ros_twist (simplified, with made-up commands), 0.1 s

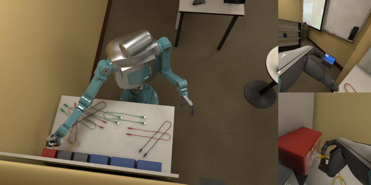R 363 -822 150, 39 -26 -88, -55 -84 0, 0, tips 18 35 107, 27 55 109, 7 45 63. L 529 196 192, 53 -62 -58, -76 -65 0, 96, tips 15 12 123, 21 -106 124, 4 -106 125. Base. Camera 861 -244 1781, -37 11 -92, 39 92 -4

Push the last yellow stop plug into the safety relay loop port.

right_twist: {linear: {x: 0.000, y: 0.000, z: 0.000}, angular: {x: 0.00, y: 0.00, z: 0.00}}
right_gripper: {position: 0.000}
right_thumb: {thumb_x: 0.006, thumb_y: 0.021, thumb_z: -0.015}
right_index: {index_x: 0.006, index_y: -0.015, index_z: -0.015}
right_middle: {middle_x: 0.000, middle_y: 0.000, middle_z: 0.000}
left_twist: {linear: {x: 0.000, y: 0.000, z: 0.000}, angular: {x: 0.00, y: 0.00, z: 0.00}}
left_gripper: {position: 0.096}
left_thumb: {thumb_x: 0.000, thumb_y: 0.000, thumb_z: 0.000}
left_index: {index_x: 0.000, index_y: 0.000, index_z: 0.000}
left_middle: {middle_x: 0.000, middle_y: 0.000, middle_z: 0.000}
cmd_vel: {linear: {x: 0.001, y: 0.000}, angular: {z: 0.01}}
